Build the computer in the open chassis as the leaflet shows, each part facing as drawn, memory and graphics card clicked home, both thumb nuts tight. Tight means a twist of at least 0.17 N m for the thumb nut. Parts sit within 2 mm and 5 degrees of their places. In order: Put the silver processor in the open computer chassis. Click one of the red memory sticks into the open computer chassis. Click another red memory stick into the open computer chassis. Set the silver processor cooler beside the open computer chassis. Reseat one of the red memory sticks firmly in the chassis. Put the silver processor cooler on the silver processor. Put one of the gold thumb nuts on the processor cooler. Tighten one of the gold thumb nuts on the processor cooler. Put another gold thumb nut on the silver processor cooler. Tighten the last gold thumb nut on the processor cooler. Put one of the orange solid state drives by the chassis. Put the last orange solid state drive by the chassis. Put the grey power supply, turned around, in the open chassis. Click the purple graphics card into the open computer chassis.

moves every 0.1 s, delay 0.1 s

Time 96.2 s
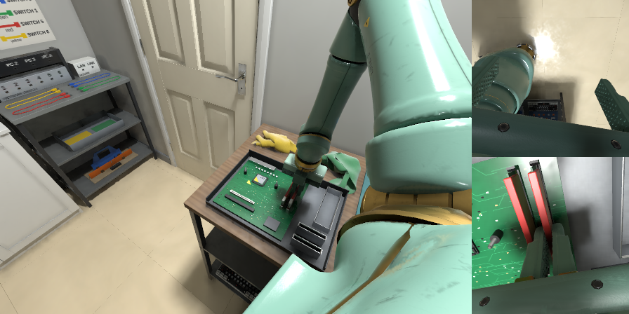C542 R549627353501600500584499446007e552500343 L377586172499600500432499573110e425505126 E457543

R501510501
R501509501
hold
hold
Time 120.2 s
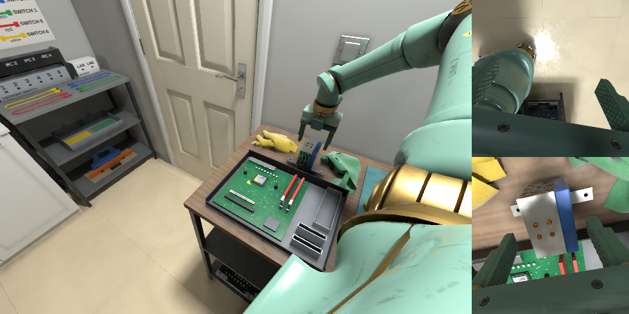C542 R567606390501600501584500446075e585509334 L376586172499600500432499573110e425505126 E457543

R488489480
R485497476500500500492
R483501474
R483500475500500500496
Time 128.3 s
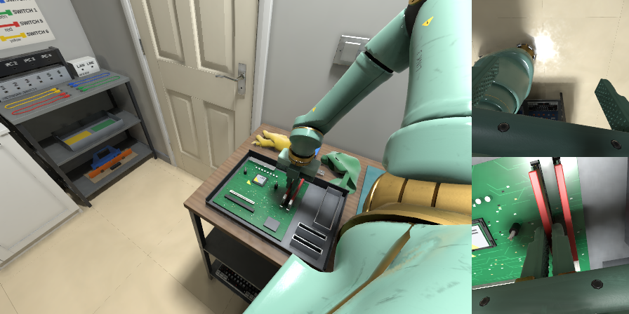C542 R544624355501600501584500446006e572504339 L376586172499600500432499573110e425505126 E457543

hold
R500497499
R500495500
R500494500
R501495500
hold
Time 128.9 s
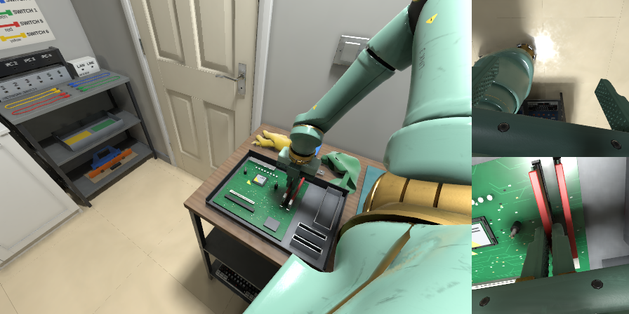C542 R544623356500600500584500446006e572503338 L377586172499600500432499573110e425505126 E457543

hold
R500501499
R500503500
R500504500
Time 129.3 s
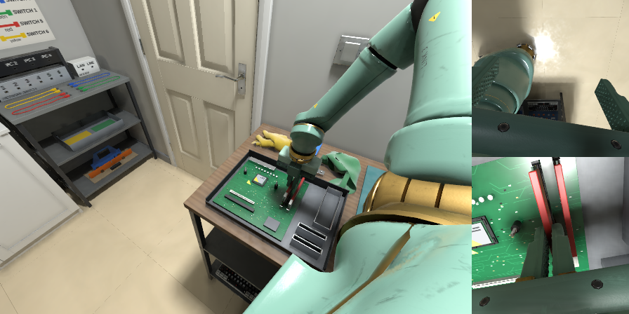C542 R544622355500600500584500446006e573502338 L376586172499600500432499573110e425505126 E457543

R500505500
R500505499
R500504500
R500503500
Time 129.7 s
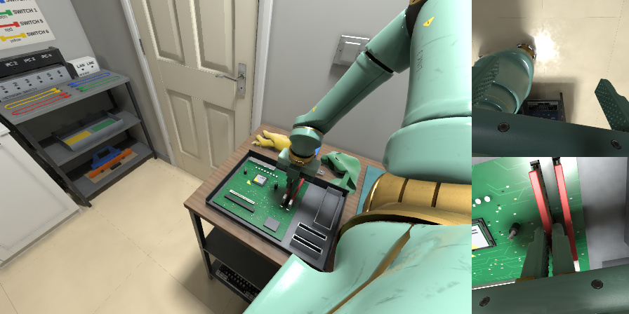C542 R544624355501600500584500446006e572504339 L376586172499600500432499573110e425505126 E457543

hold
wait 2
R500503500
R500505500
R501506500
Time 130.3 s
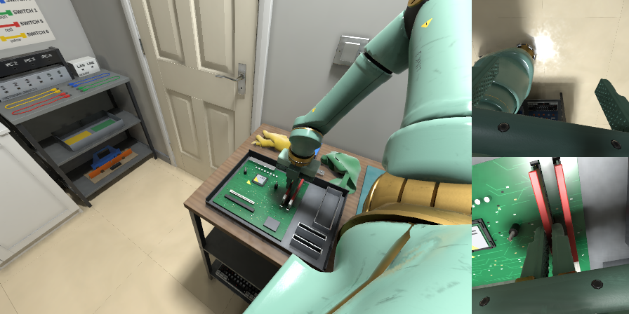C542 R544625356501600500584500446006e572505339 L376586172499600500432499573110e425505126 E457543

R501505500
R501506500
R501507500
hold
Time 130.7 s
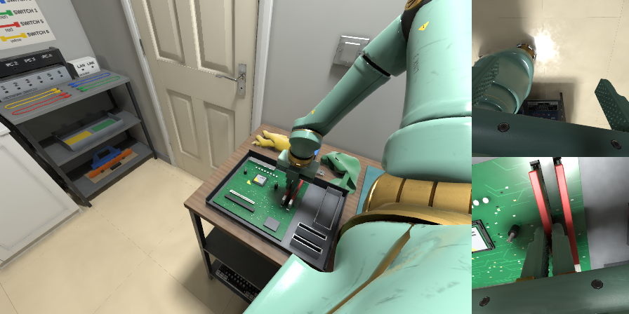C542 R544626356501600501584500446006e572506340 L377586172499600500432499573110e425505126 E457543

hold
hold
R501506500
R501507500499500499500
hold
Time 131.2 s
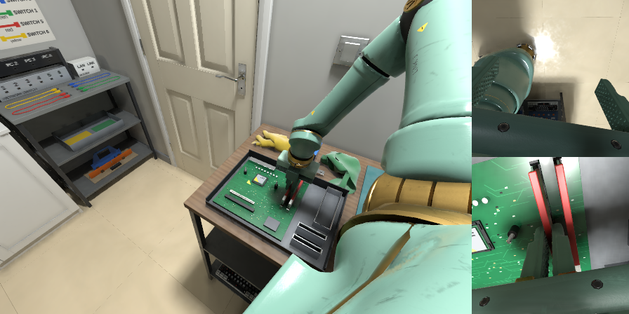C542 R544626356501600501584500446006e572506340 L377586172499600500432499573110e425505126 E457543

R502507499
hold
hold
hold
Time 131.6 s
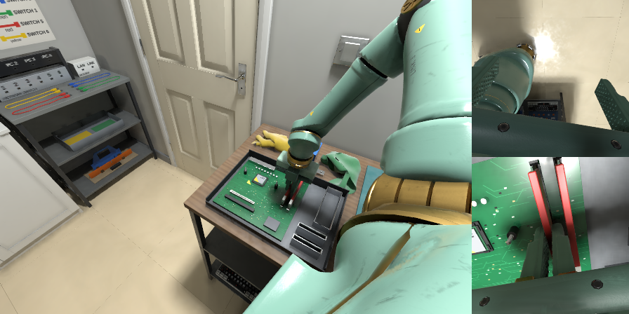C542 R544627356501600500584499446006e572507341 L377586172499600500432499573110e425505126 E457543

R502503499
R502501499
R501499499
R501497499
R501496499
hold
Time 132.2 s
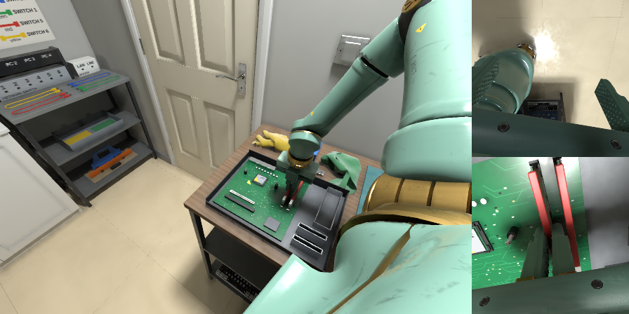C543 R544627355501600500584499446006e572506340 L377586172499600500432499573110e425504125 E457543

R501497499500500500500
hold
hold
R501500500
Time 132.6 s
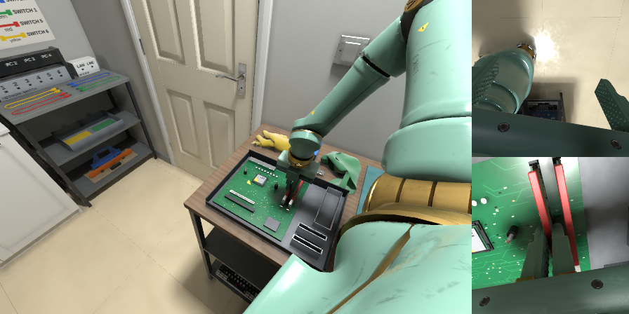C542 R544626355501600500584499446006e572506340 L377586172499600500432499573110e425505125 E457543

R501501500
R501502500
R501504500
R501505500
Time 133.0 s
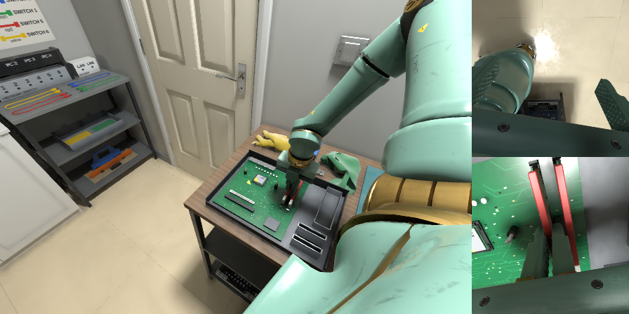C542 R544626356501600500584499446006e573506340 L377586172499600500432499573110e425505126 E457543

R501505500
R501505500
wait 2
R501506500
R501507500
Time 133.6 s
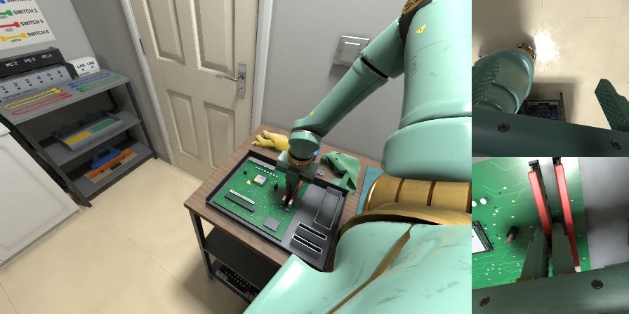C542 R544627356501600500584499446006e572507340 L377586172499600500432499573110e425505126 E457543

R501508500
R501508500
hold
hold
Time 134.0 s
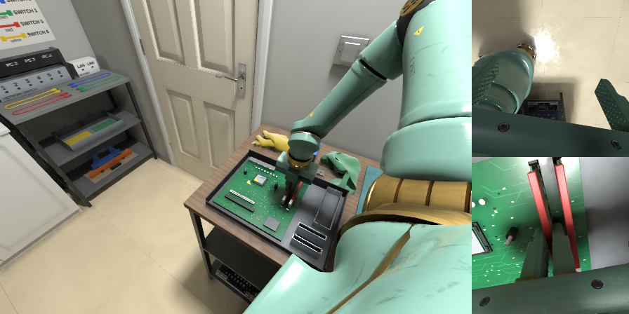C542 R544628356501600500584499446007e572507341 L377586172499600500432499573110e425505126 E457543

R501506500
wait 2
R501503500
R501500500
R501499500
hold
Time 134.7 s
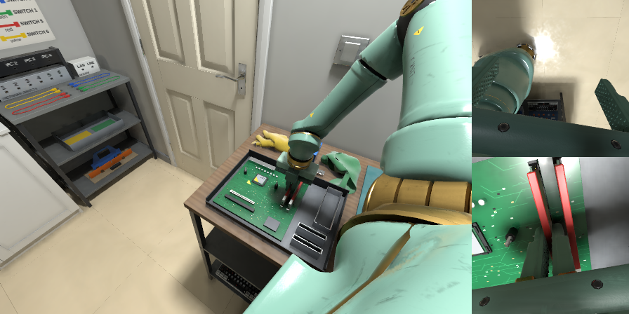C542 R544628355501600500584499446006e572507340 L377586172499600500432499573110e425505126 E457543

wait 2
R500497500
R500495499
R500493499
R500492499e497492498
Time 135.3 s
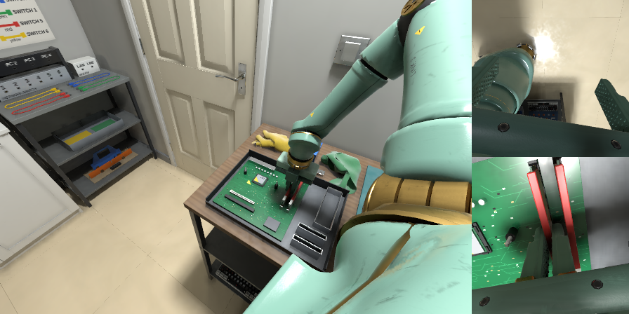C543 R544628355501600500584499446006e572507340 L377586172499600500432499573110e425505125 E457543

R500493499
R500494500
hold
R501499500
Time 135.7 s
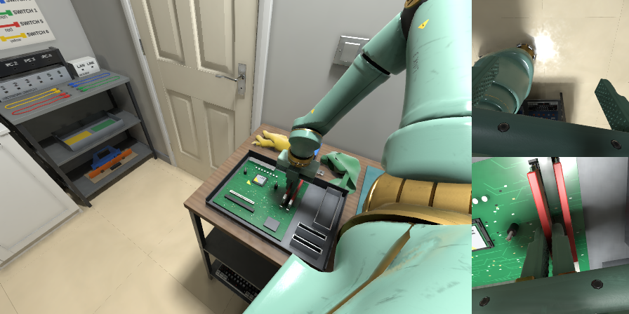C542 R544625355501600500584499446006e572505339 L376586172499600500432499573110e425505126 E457543

hold
hold
R500501500
R501503500
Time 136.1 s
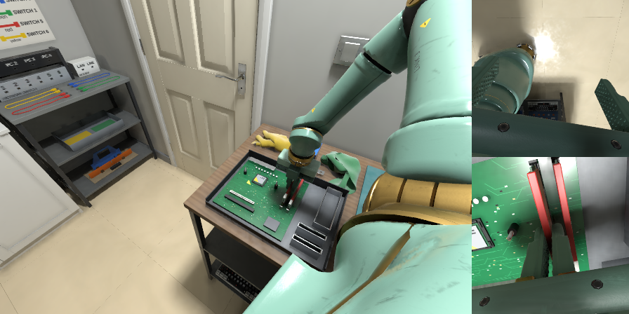C542 R544625355501600500584499446006e572504339 L376586172499600500432499573110e425505126 E457543

R501503500
R500503500
R500503500
R500503500
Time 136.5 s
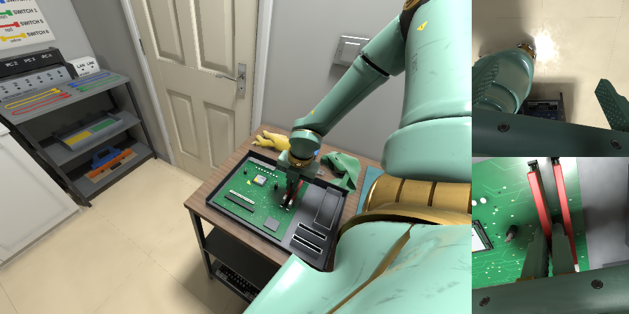C542 R544626355501600500584499446006e572505340 L376586172499600500432499573110e425505126 E457543

R500504500
R500505500
R500505500
R500504500
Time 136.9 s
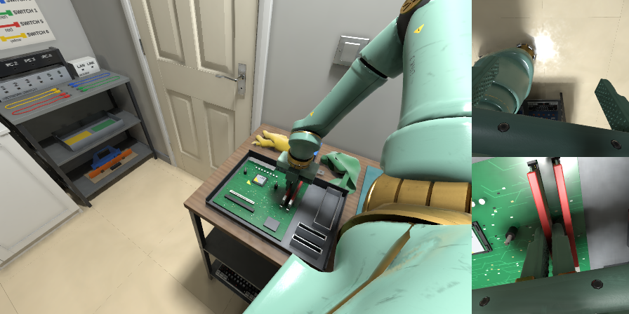C542 R544627355501600500584499446006e572507340 L376586172499600500432499573110e425505126 E457543

R500503500
hold
R500503500
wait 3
R499502501
hold
hold
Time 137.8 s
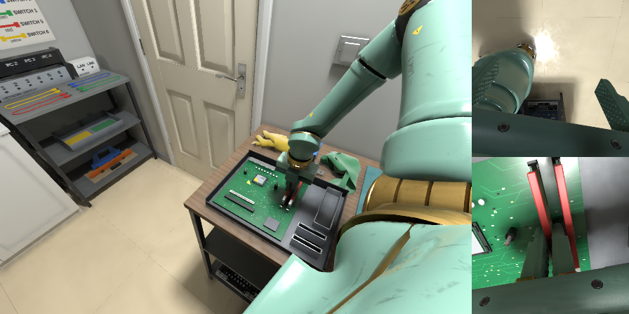C542 R544628355501600500584499446006e571507341 L376586172499600500432499573110e425505126 E457543

hold
R500501501
R500500501
hold
hold
R499500500
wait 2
R499499500
hold
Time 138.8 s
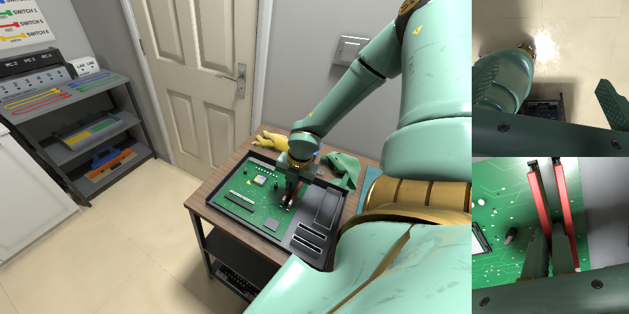C542 R544628355501600500584499446006e571507341 L376586172499600500432499573110e425505126 E457543

hold
hold
R499497500
R499496500
R499495500
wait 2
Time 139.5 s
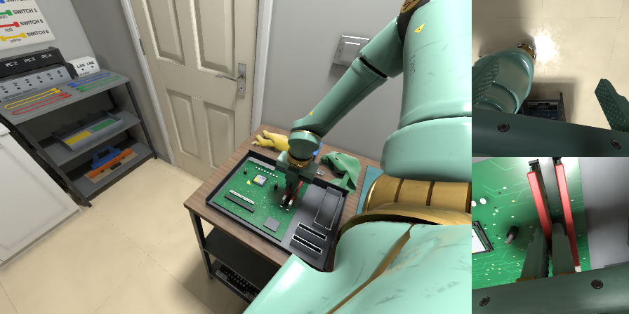C542 R544627355501600500584499446006e571506340 L376586172499600500432499573110e425505125 E457543

hold
R500499500
R500501500
R500502500
R500503500
R501505500
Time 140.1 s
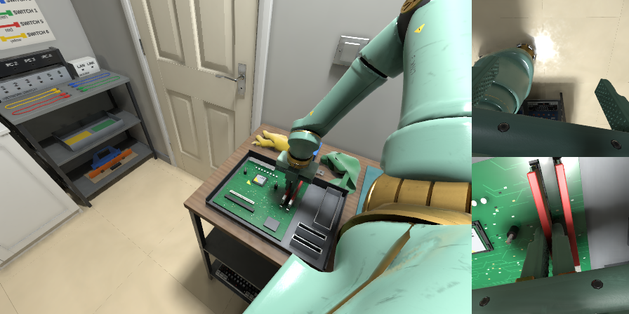C542 R544627356501600500584499446006e572506340 L376586172499600500432499573110e425505126 E457543

R501505499
hold
hold
hold
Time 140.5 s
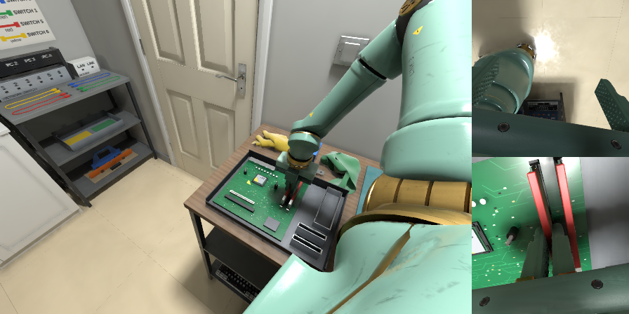C542 R544628356501600500584499446006e572507341 L376586172499600500432499573110e425505126 E457543

hold
R502503499
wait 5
R502504499
hold
hold
R502504499
R502505499
hold
hold
R502505499
hold
hold
R503505498
R503504498
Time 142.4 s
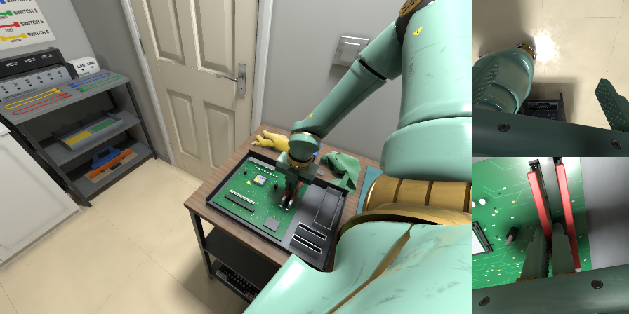C542 R544628356501600500584500446006e572507341 L376586172499600500432499573110e425505126 E457543

hold
R503504498
hold
hold
R503503498
R503502498
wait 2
R502500498
R501498499
R501496499
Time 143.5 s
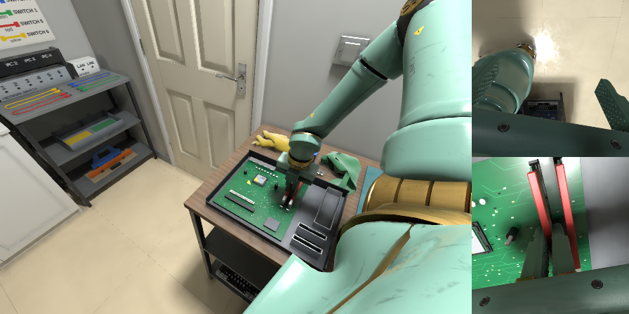C542 R544628355500600501584500446006e572507340 L377586172499600500432499573110e425505126 E457543

R501494499
hold
hold
R501500500
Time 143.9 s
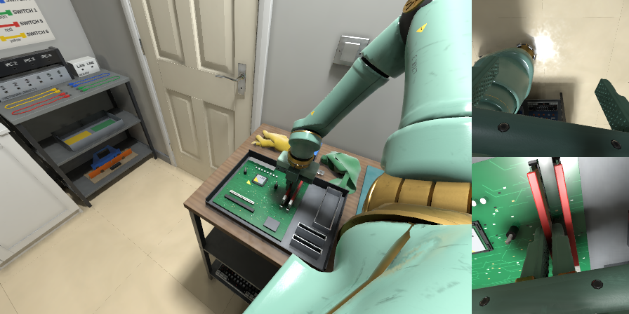C542 R544627355501600500584499446006e572506340 L376586172499600500432499573110e425505126 E457543

R500502500
R500503500
R501505500
R501505500
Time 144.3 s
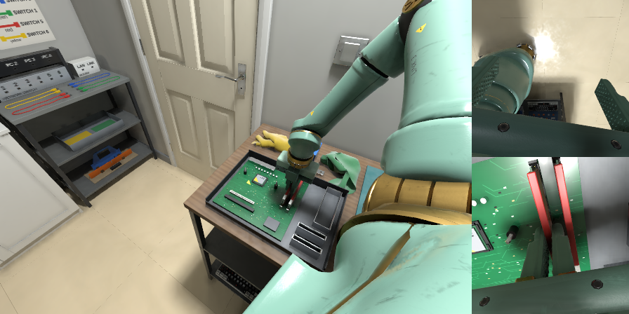C542 R544627355501600500584499446006e572506340 L376586172499600500432499573110e425505126 E457543

R501505500
hold
hold
hold
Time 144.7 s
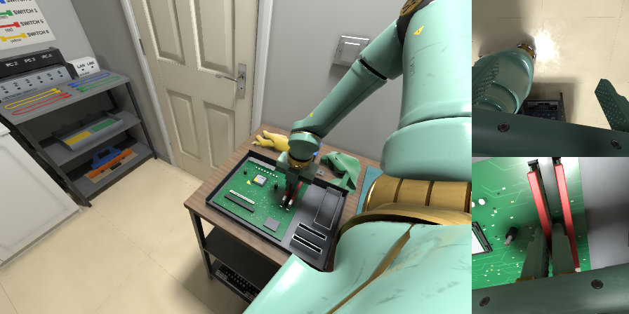C542 R544628355501600500584499446006e572507341 L376586172499600500432499573110e425505126 E457543

R501501500
R500499500
R500497500
R500496500
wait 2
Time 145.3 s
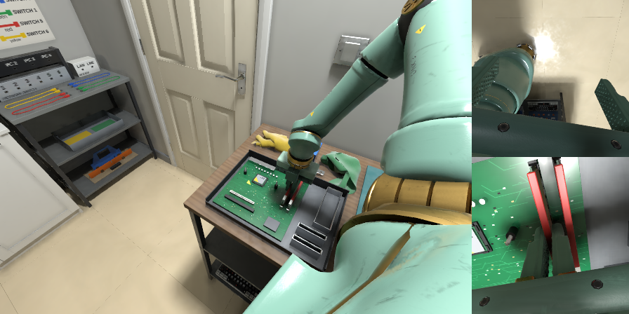C542 R544627355501600500584499446006e572507340 L376586172499600500432499573110e425505125 E457543

hold
R500500500
R500501500
R500502500
R500503500
R500504500
hold
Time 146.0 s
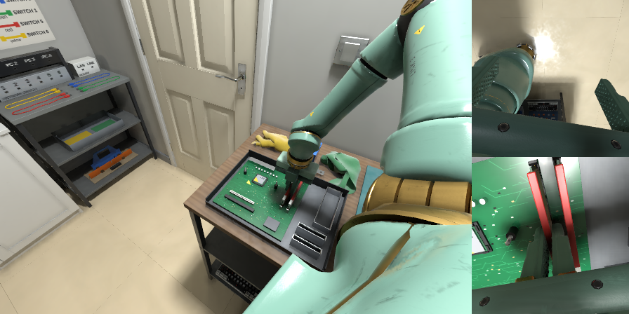C542 R544628355501600500584499446006e572507340 L376586172499600500432499573110e425505126 E457543

hold
R501505500
R501507500e497504503
R501508499
R501509499
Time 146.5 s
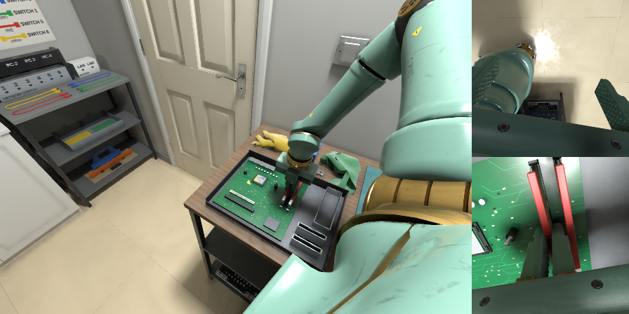C542 R544628356501600500584499446006e572508341 L376586172499600500432499573110e425505126 E457543

hold
R501507500
hold
hold
R501503500
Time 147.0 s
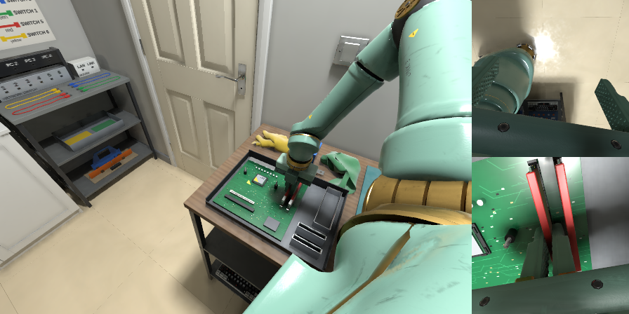C542 R544629356501600500584499446006e571508342 L376586172499600500432499573110e425505126 E457543

R501499500
R501493500
R501487499
R501482499
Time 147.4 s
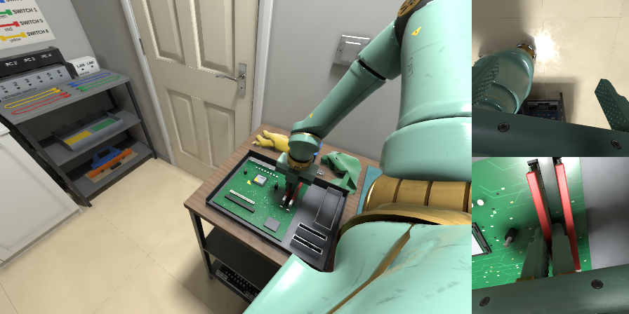C543 R544628355501600500584499446006e571507340 L377586172499600500432499573110e425505125 E457543

R501482500
R499485501
R497487502500500500500
R494492504
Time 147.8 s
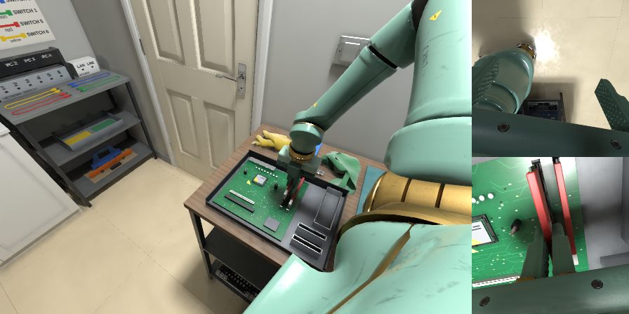C542 R544620355501600500584499446006e573501337 L376586172499600500432499573110e425505125 E457543

R491498505
R492506505
R495511503
R499514502
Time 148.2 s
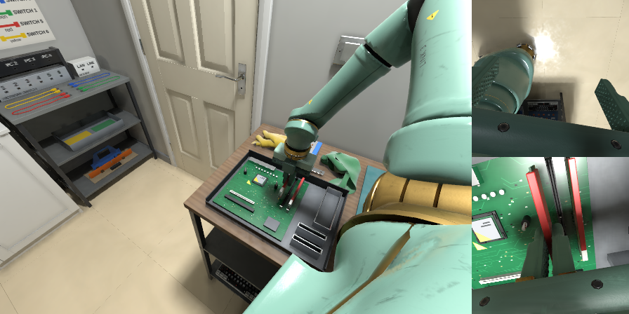C542 R541621357501600500584499446006e572502338 L376586172499600500432499573110e425505126 E457543

R500515501
R500515500
R499515500e493510507
R500512500
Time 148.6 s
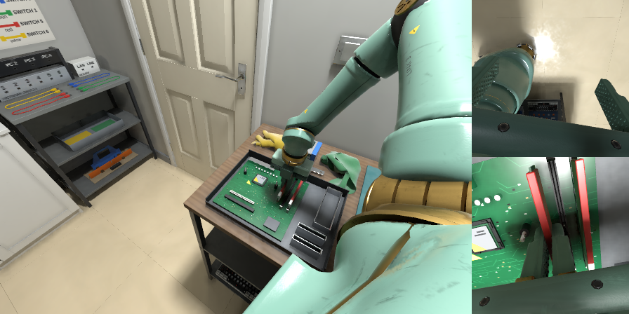C542 R541628358501600500584499446006e570507341 L376586172499600500432499573110e425505126 E457543

R500508500
hold
R500501500
hold
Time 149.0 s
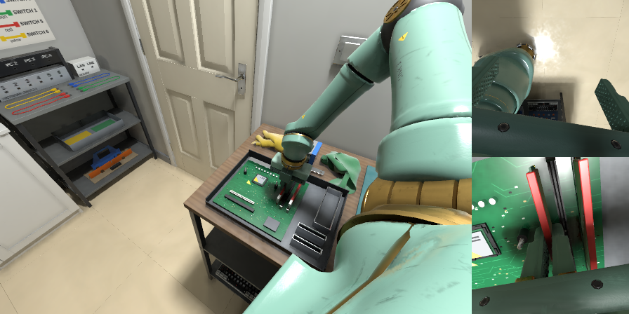C542 R541630358501600500584499446006e568510343 L376586172499600500432499573110e425505126 E457543

hold
R500501500
R500502500500500500508
hold
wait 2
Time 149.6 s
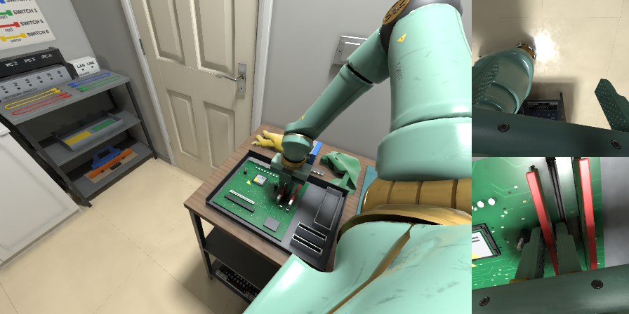C542 R541631358501600500584499446014e568510343 L376586172499600500432499573110e425505126 E457543

hold
R500496500
R500494500
R500492500
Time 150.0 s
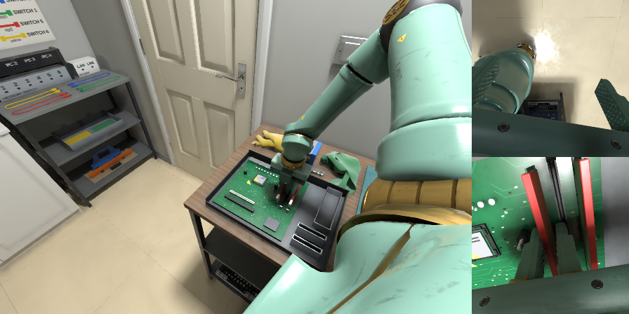C542 R541631358501600500584499446014e568510343 L376586172499600500432499573110e425505126 E457543

R501492499
R501492500
R500493500
hold
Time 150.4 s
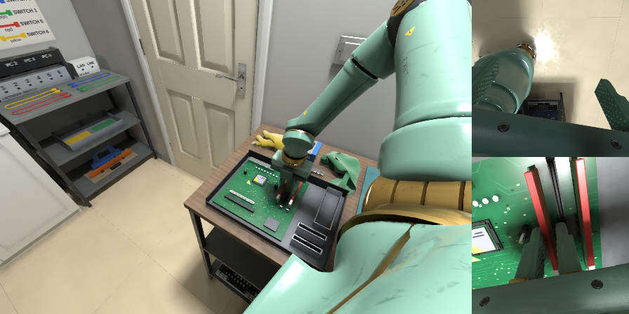C542 R541627358501600500584499446014e569507342 L376586172499600500432499573110e425505126 E457543

hold
hold
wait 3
R501500500
hold
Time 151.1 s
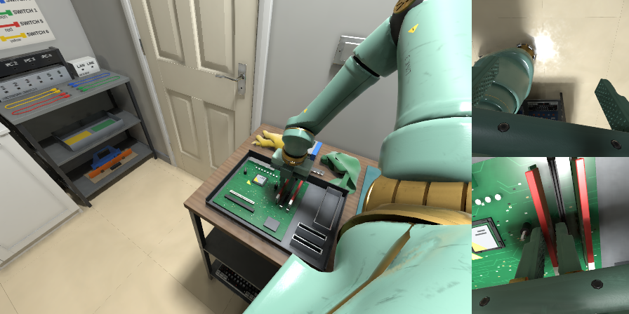C542 R541626358501600500584499446014e569507341 L376586172499600500432499573110e425505126 E457543

hold
hold
R500498499
R500497499500500500486
hold
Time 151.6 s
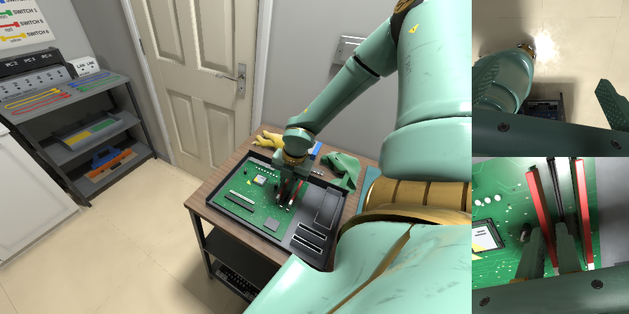C542 R541626357501600500584499446012e570506341 L376586172499600500432499573110e425505126 E457543

hold
R500499500
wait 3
R500497500
R500494500
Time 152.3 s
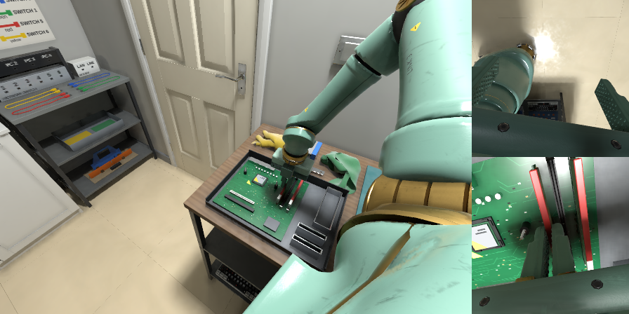C542 R541626357501600500584499446006e570506341 L376586172499600500432499573110e425505126 E457543

R500491500
R500489500
R500488499
R501488498
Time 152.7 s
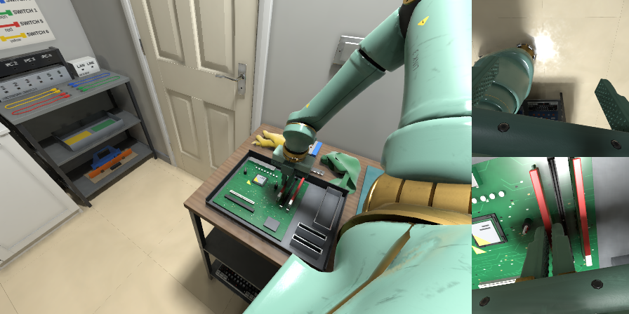C542 R541622358501600500584499446006e571503339 L376586172499600500432499573110e425505126 E457543

R504491496
R508495495
R509500495
R507503495
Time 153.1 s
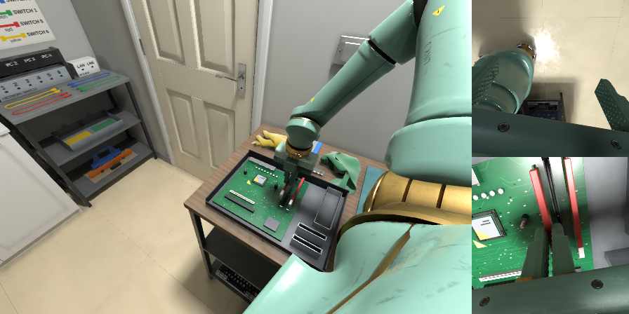C542 R542619356501600500584499446006e572500337 L376586172499600500432499573110e425505126 E457543

R505505497
R502505499
hold
hold
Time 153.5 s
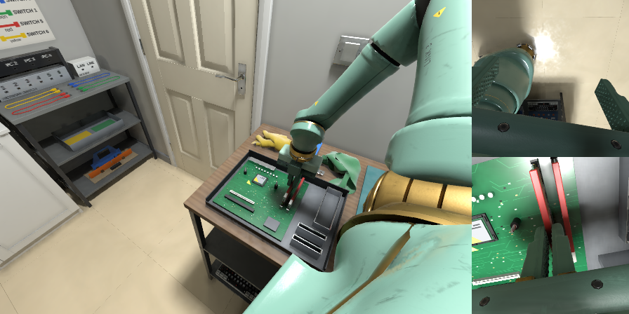C542 R544621355501600500584499446006e573501337 L376586172499600500432499573110e425505126 E457543

hold
R500502500
R500504501
R500505501
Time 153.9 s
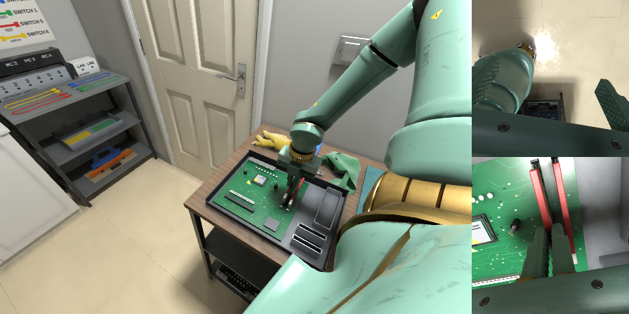C542 R544621355501600500584499446006e573501337 L376586172499600500432499573110e425505126 E457543

R500505500
hold
hold
hold
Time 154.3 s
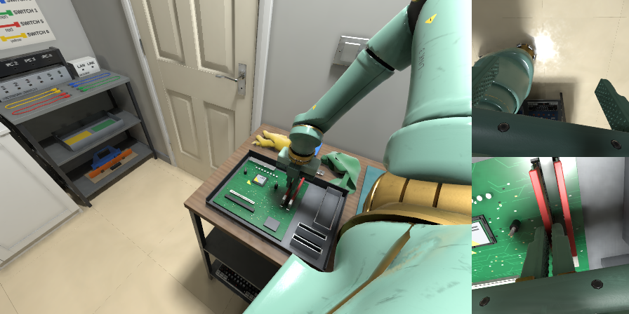C542 R544623355501600500584499446006e572503339 L377586172499600500432499573110e425505126 E457543

hold
R501503501
R501506501
R501507501
